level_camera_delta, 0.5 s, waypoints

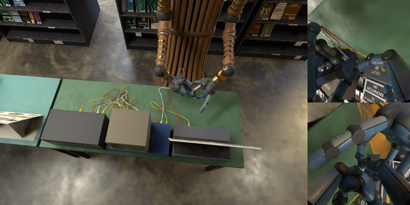R 242 1167 595, 81 39 -43, -21 -49 -85, 0, tips 0 17 153, 10 0 178, 0 -25 111, -10 0 179. L 250 1167 568, -67 66 -33, 68 73 7, 5, tips 0 12 162, 116 0 177, 0 -12 161, -115 0 177. Base. Camera 2061, -2 91 41, 100 3 0

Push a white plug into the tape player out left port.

R500500500t500503497i484500490m500499502r516500490 L500500499500500500504t500502500i500500500m500498500r500500500 B500500500
